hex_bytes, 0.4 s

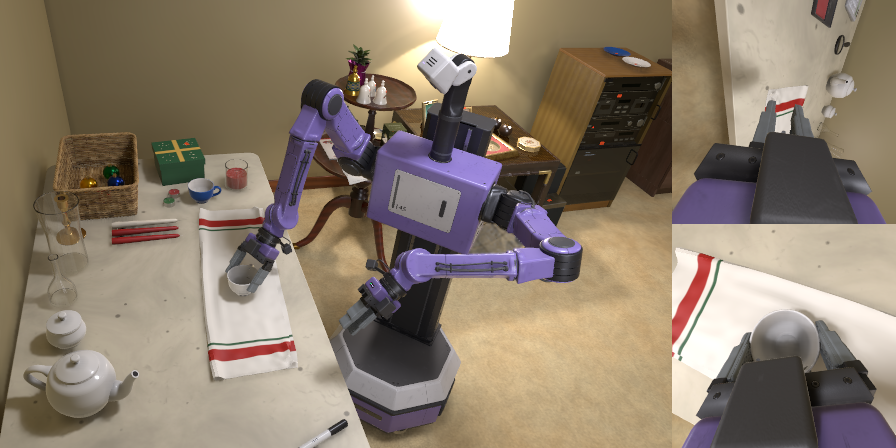R -153 1067 1141, -47 74 -48, -71 0 70, 86. L 134 967 903, -67 66 -34, -65 -74 -15, 24. Camera 1119, 6 60 80, 99 -10 0

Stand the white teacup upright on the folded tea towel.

7FE800804800800800000800800800800800800BDE
